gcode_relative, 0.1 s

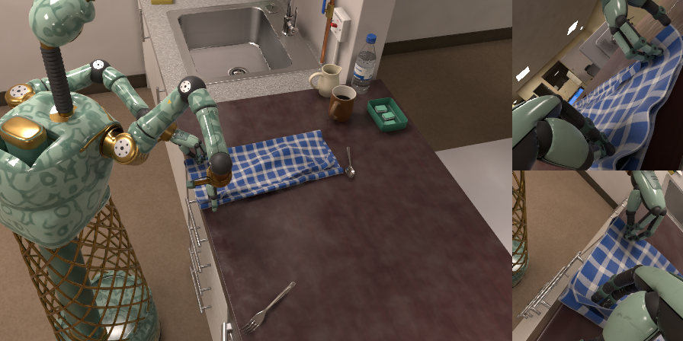R 125 -412 29, -21 -16 -96, 76 60 -26, 46, tips 13 10 104, 17 69 105, 3 69 105. L 254 -287 12, 11 -41 -91, -23 88 -42, 0, tips 11 -42 102, 17 -35 103, 4 -42 105. Camera -709 -927 1173, 63 30 -72, 48 -88 5

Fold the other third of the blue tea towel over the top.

T1 G91 G1 X2.7 Y-2.5 Z-0.1 A0.0 B0.0 C0.0 S46.2
